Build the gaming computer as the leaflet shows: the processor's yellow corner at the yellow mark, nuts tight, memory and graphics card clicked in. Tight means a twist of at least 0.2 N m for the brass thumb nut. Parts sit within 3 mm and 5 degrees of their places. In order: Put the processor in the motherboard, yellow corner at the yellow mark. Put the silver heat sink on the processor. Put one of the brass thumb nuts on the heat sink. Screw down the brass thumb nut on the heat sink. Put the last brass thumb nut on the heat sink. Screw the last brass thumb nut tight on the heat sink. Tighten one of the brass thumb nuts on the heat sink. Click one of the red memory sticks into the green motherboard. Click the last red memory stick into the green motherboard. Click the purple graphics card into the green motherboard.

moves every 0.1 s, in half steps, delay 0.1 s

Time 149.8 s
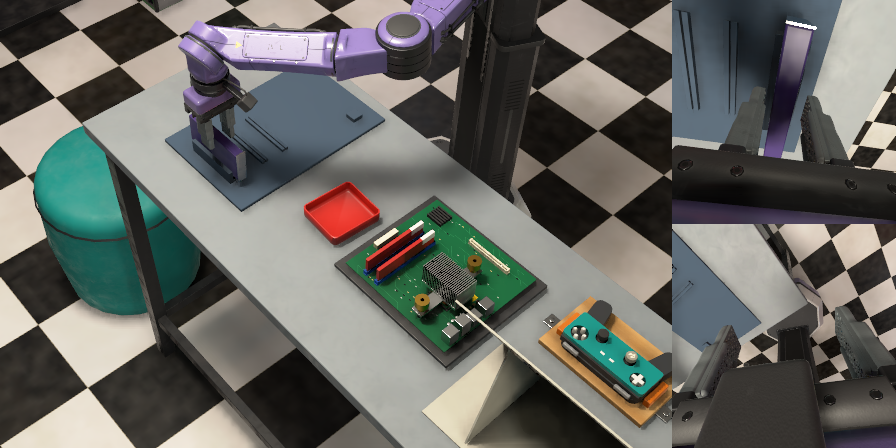C550 R438757656500600500473500596094e497696716 L447819564500600500425500434036e531759559

hold
hold
L500500500500500500464
hold
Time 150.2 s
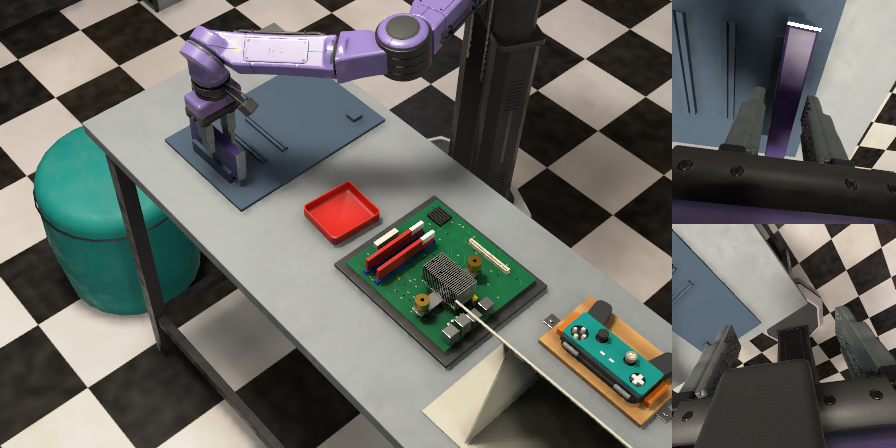C550 R438757656500600500473500596094e497696716 L447821564500600500425500434036e531759559

hold
hold
L500498500
L500488500
L500474500e502498499
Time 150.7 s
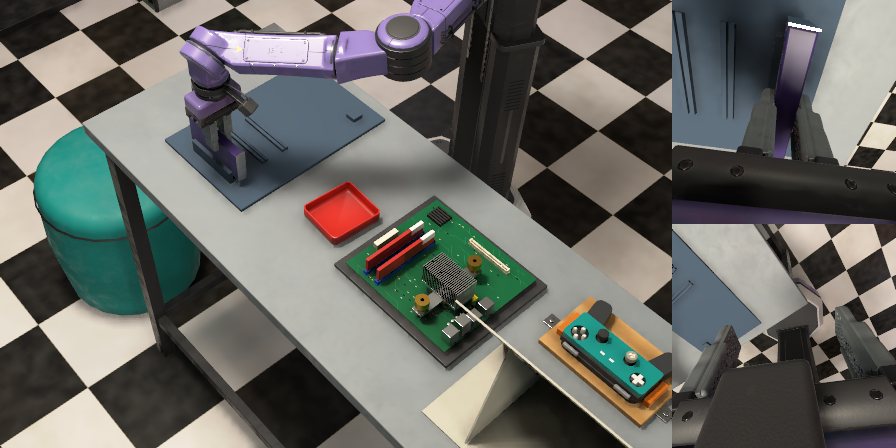C550 R438757656500600500473500596094e497696716 L447821564500600500425500434020e531759559

L500450500
L501438502
L501448502
L501472502
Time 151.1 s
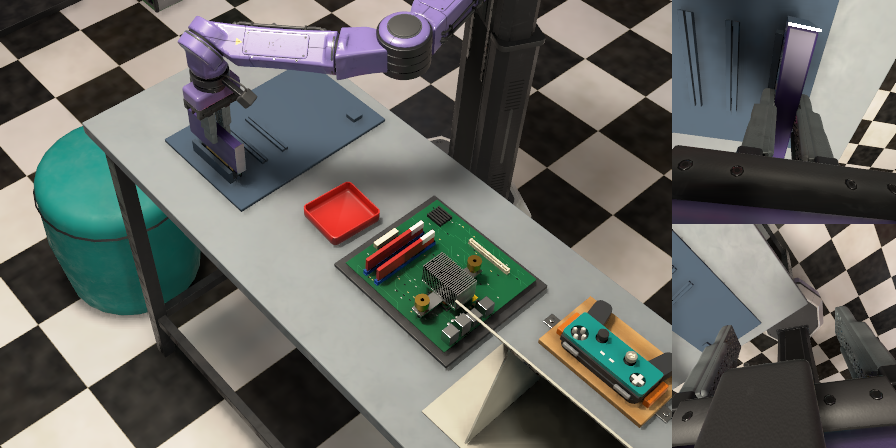C550 R438757656500600500473500596094e497696716 L447814564500600500425500434020e531757559

hold
hold
hold
L524486490
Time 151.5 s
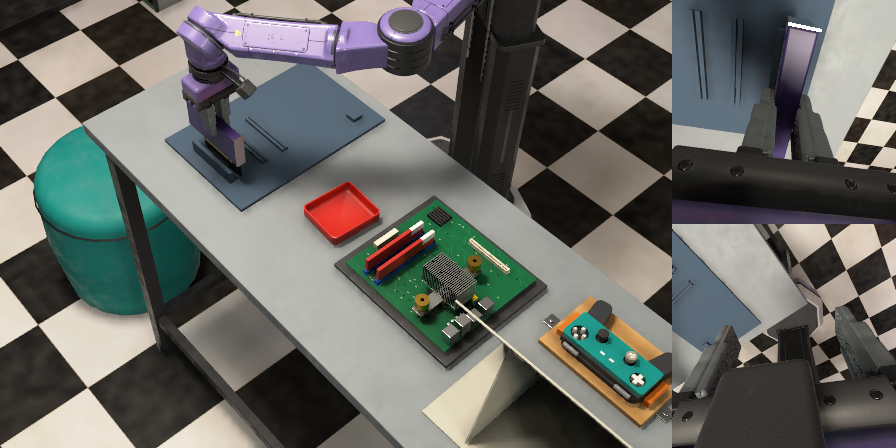C550 R438757656500600500473500596094e497696716 L447811564500600500425500434020e531756559

L550472479
L579464462
L600468453e594494456
L614474447
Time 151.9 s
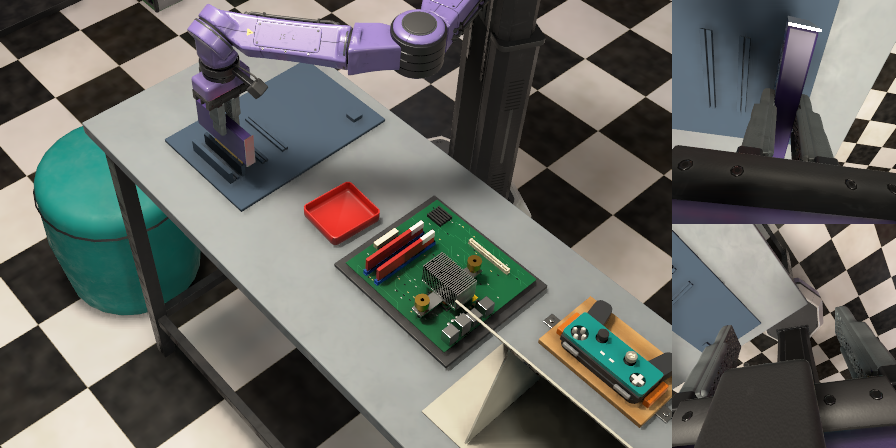C550 R438757656500600500473500596094e497696716 L454808561499600500425499434020e538754555

L618480445
L618482445
L616484446
L617486448
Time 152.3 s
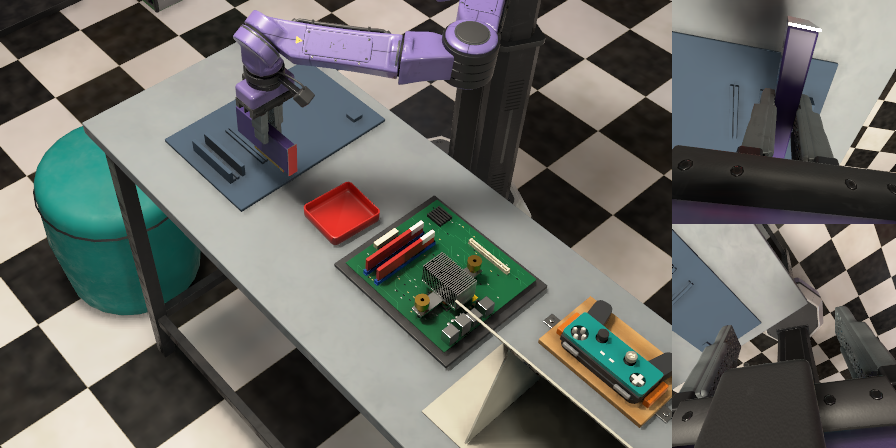C550 R438757656500600500473500596094e497696716 L477804550499600500425499434020e564753547

L619488447
L618490445
L618492445
L618494445
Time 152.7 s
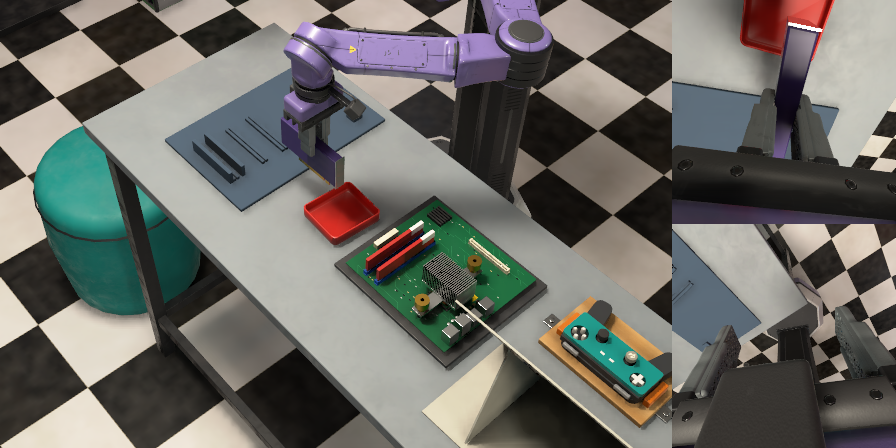C550 R438757656500600500473500596094e497696716 L496802541499600500425499434020e580752547

L618494445
L618496445
L618496445e589492540
L618498445499502498500
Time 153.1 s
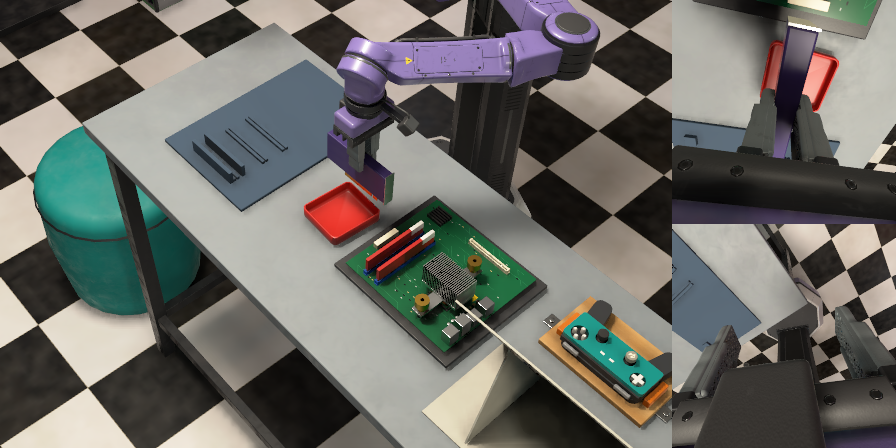C550 R438757656500600500473500596094e497696716 L517801531499600500425500434020e598751552

L618500445
L616504446
L616508446
L616510446
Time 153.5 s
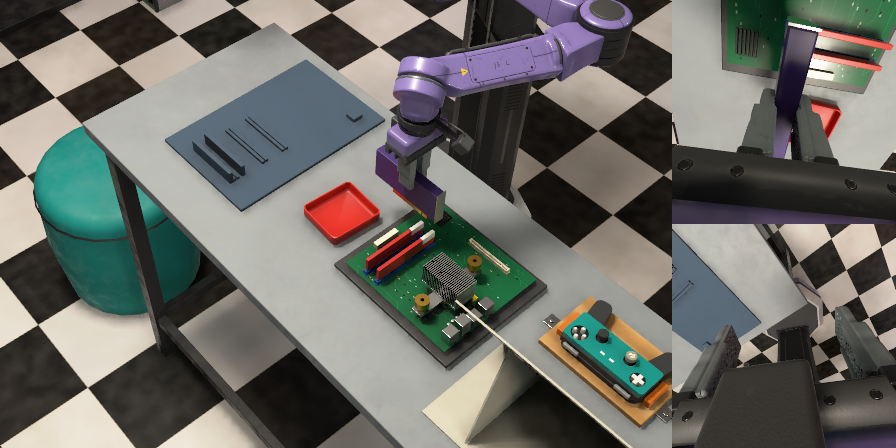C550 R438757656500600500473500596094e497696716 L538802521500600500425500434020e613750559

L616514446
L612524448
L604532453
L580540464
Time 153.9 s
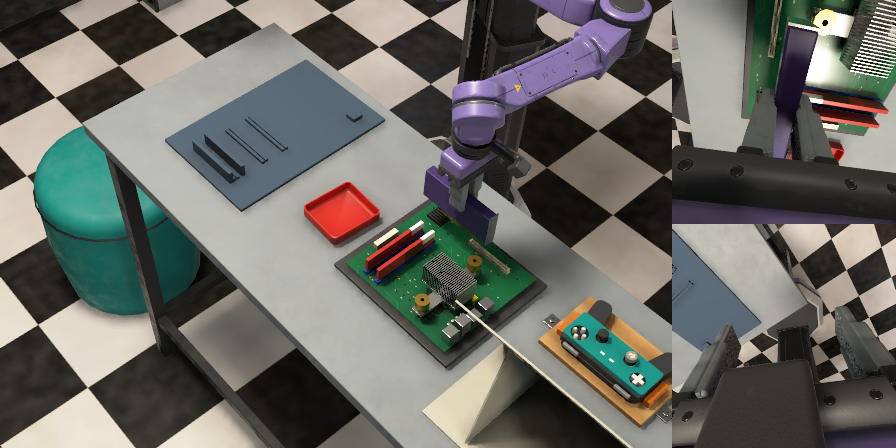C550 R438757656500600500473500596094e497696716 L559805511500600500425500434020e622752567

L552540478
L524528490
hold
hold
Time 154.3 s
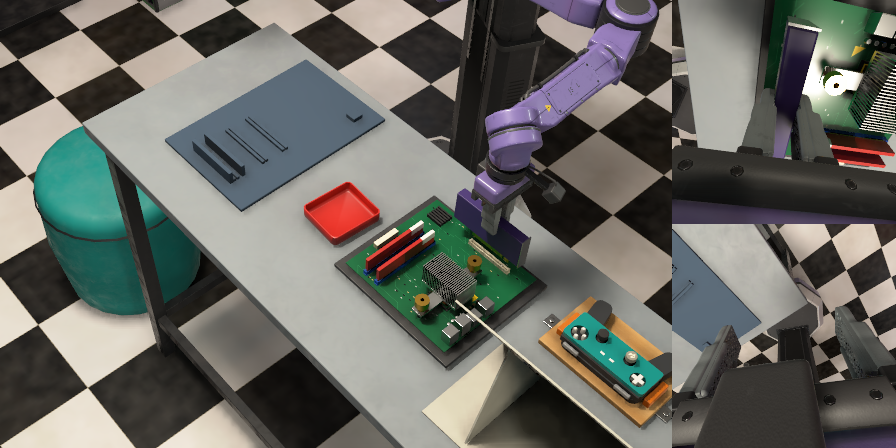C550 R438757656500600500473500596094e497696716 L570812505500600500425500434020e625755570

hold
hold
L500504500
L498512501
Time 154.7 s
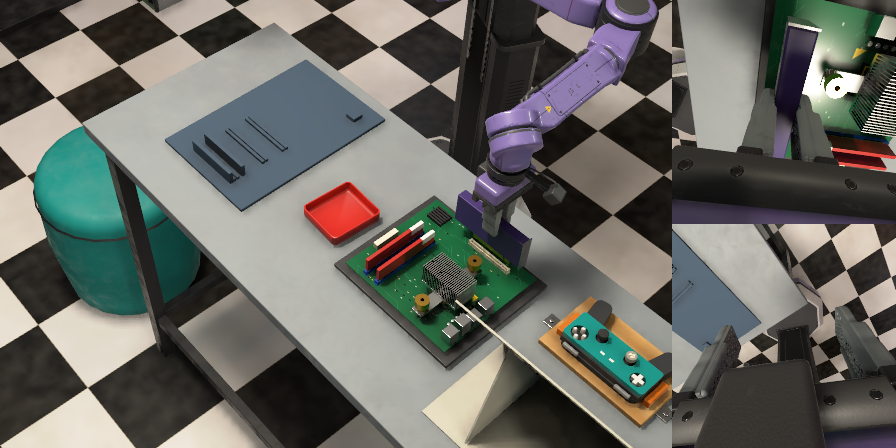C550 R438757656500600500473500596094e497696716 L571812505500600500425500434020e625755570

L498516501
L499514503
L501510502
L501510502
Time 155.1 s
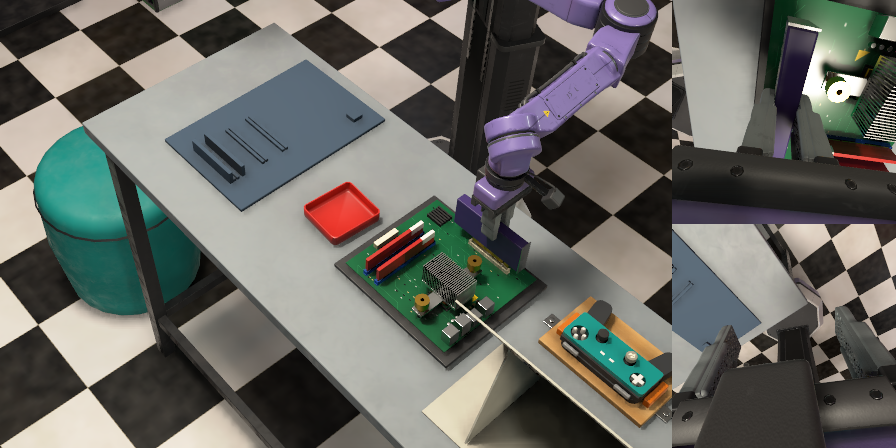C550 R438757656500600500473500596094e497696716 L570815505500600500425500434020e625756570

L500514500
L500518500
L500522500
L502526499
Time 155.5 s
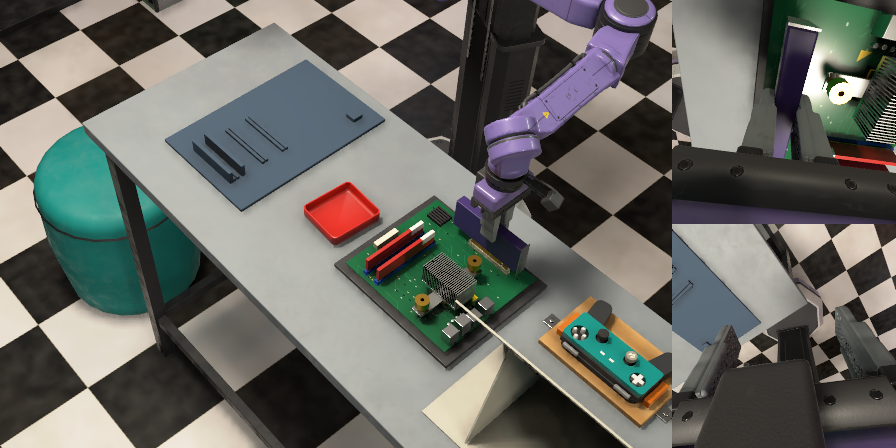C550 R438757656500600500473500596094e497696716 L570816506500600499425499434020e625756570

hold
hold
hold
hold
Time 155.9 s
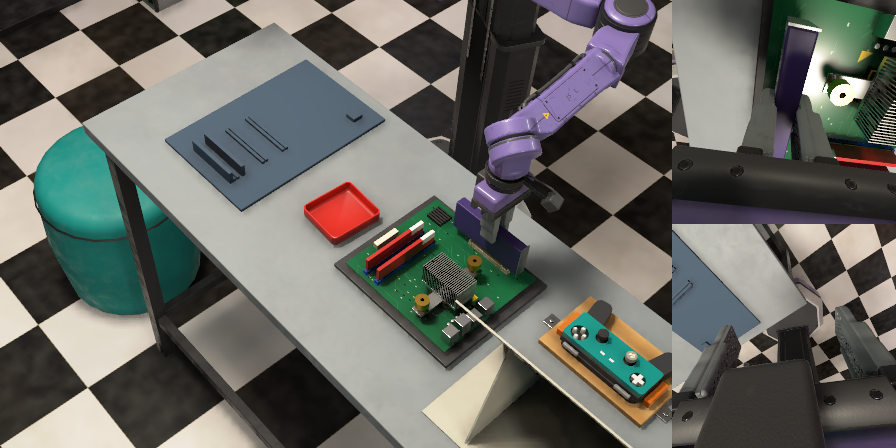C550 R438757657500600500473500596094e497696716 L570817506499600499425499434020e625757570

L500508500
L500496500
L500494500
hold
hold
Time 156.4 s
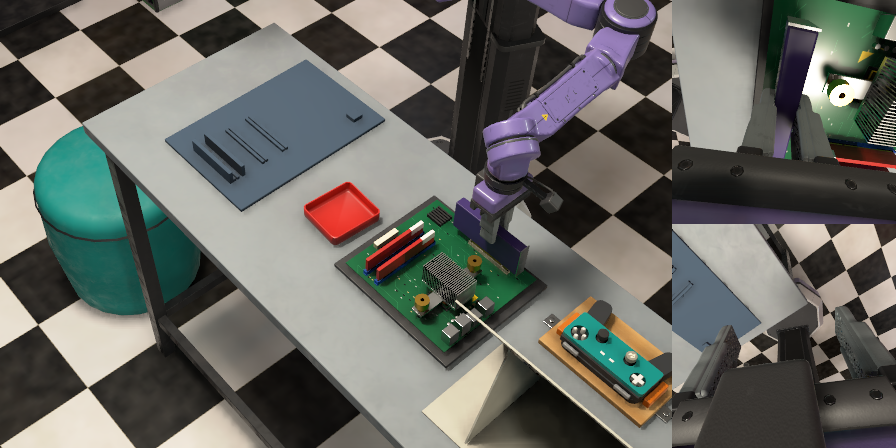C550 R438757656500600500473500596094e497696716 L570817505501600500425500434020e624756569

hold
hold
L500496500500500500514
L500496500500500500512
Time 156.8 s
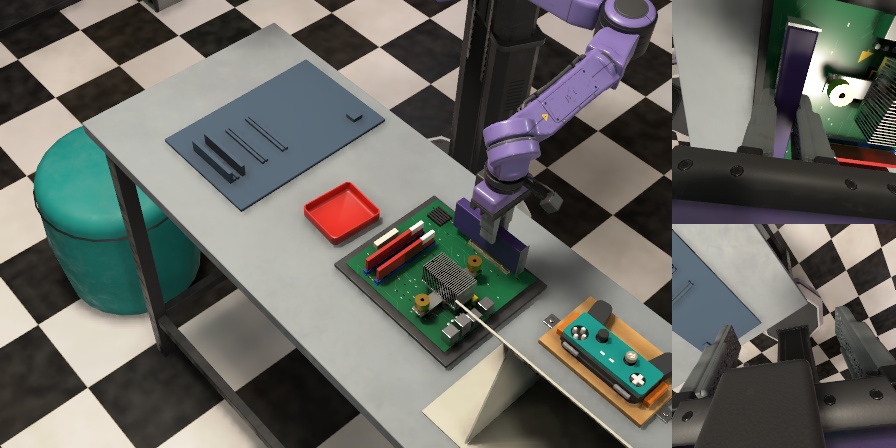C550 R438757656500600500473500596094e497696716 L570817505500600500425500434020e625756570

hold
hold
hold
hold
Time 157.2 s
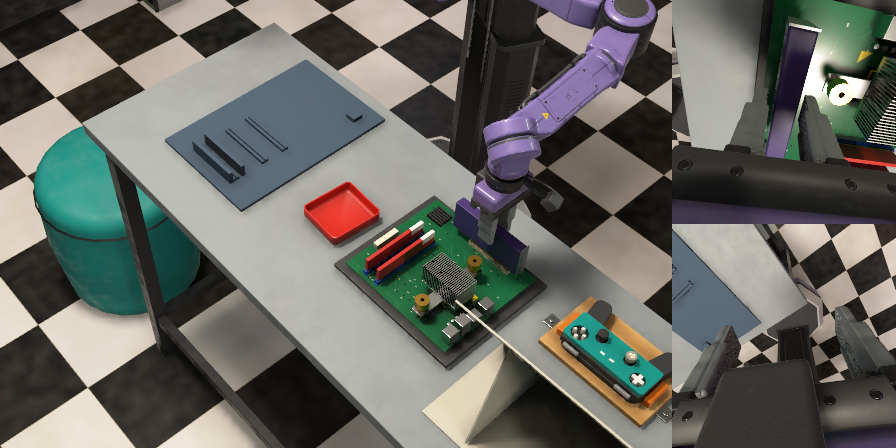C550 R438757656500600500473500596094e497696716 L570816505500600500425500434032e625756569

hold
L501472502
L504442500500500500535
L520412500e507482506
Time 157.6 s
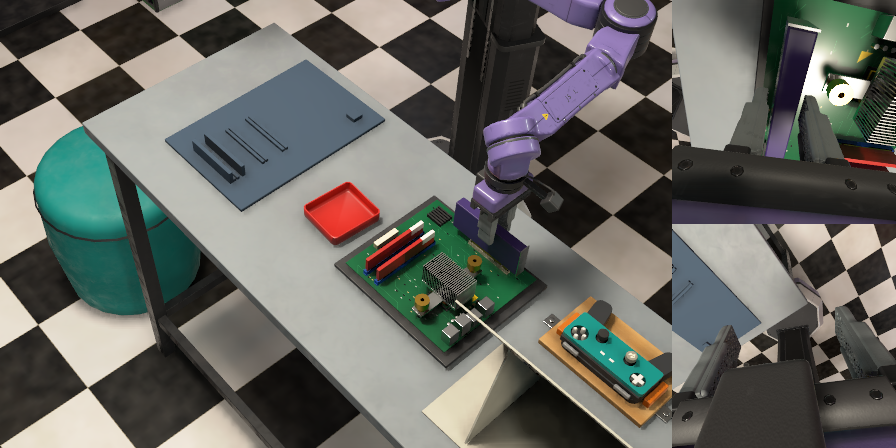C550 R438757656500600500473500596094e497696716 L570816505500600500425500434032e625756570

L534398498500500500537e511480511
L547390497
L549394499
L545414498
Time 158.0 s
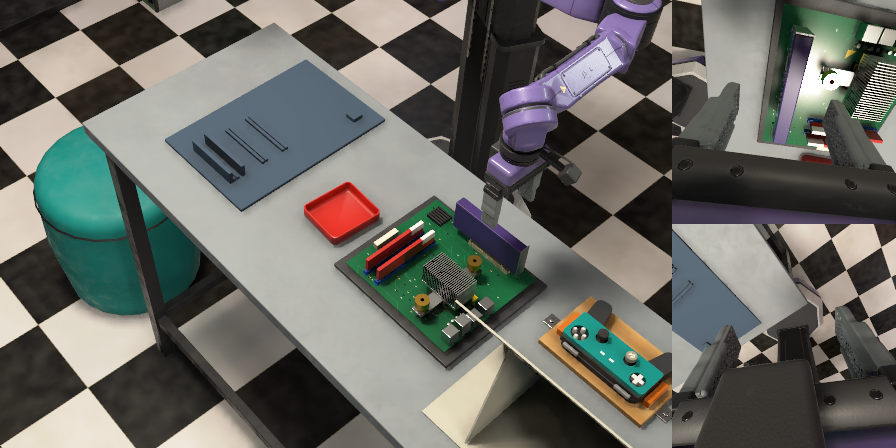C550 R438757656500600500473500596094e497696716 L576796505500600499425499434081e627750572

L534436498
L519466498
L508486499
hold
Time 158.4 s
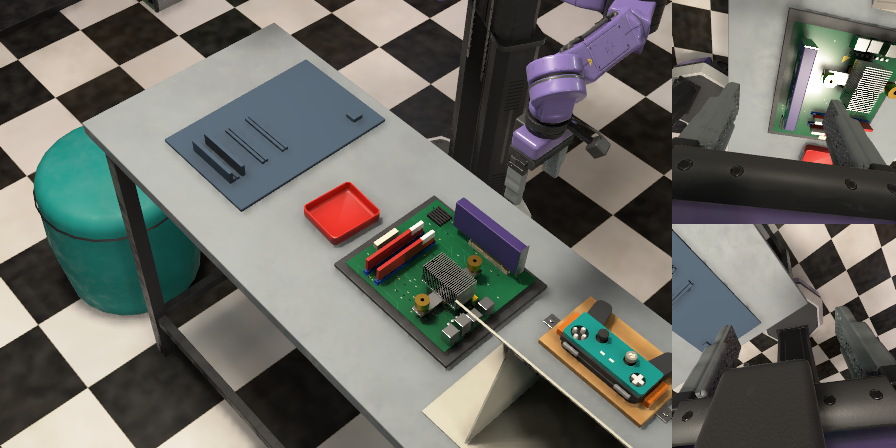C550 R438757656500600500473500596094e497696716 L582785505500600499425499434081e628747573

hold
hold
hold
hold
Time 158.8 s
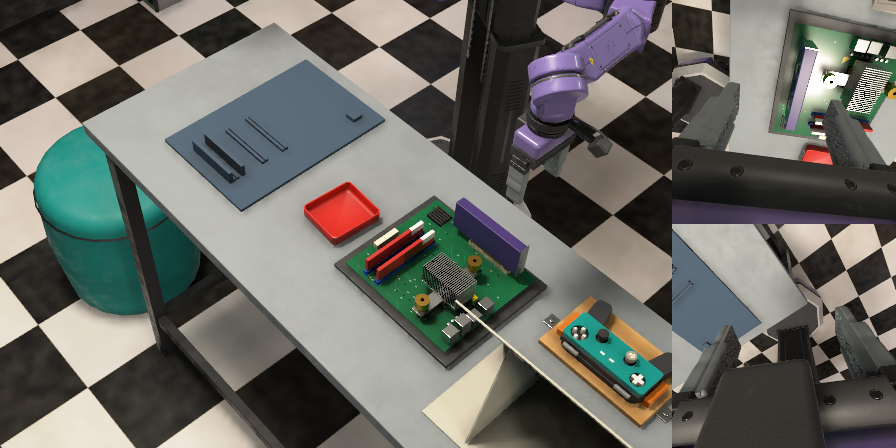C550 R438757656500600500473500596094e497696716 L582785505500600500425500434081e628747573

hold
hold
hold
hold
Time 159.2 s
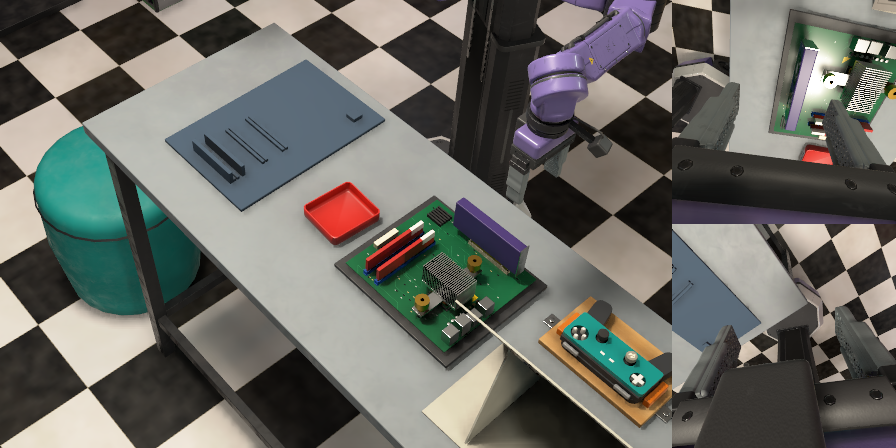C550 R438757656500600500473500596094e497696716 L582785505500600500425500434081e628747573

hold
hold
hold
hold
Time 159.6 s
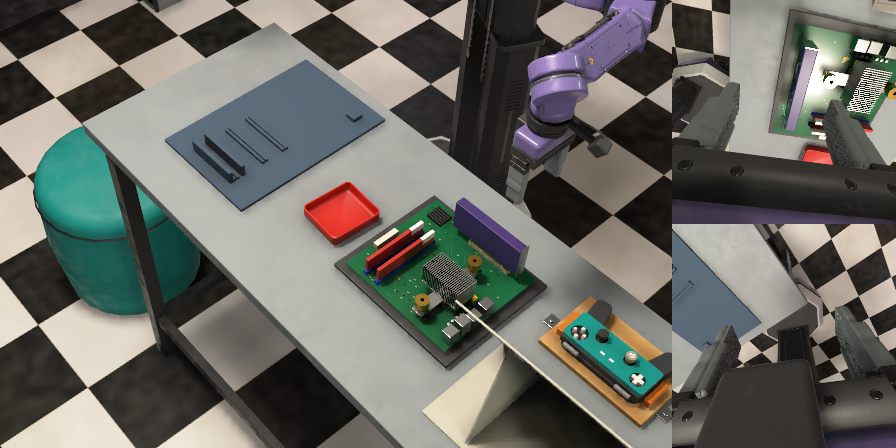C550 R438757656500600500473500596094e497696716 L582785505500600500425500434081e628747573

done
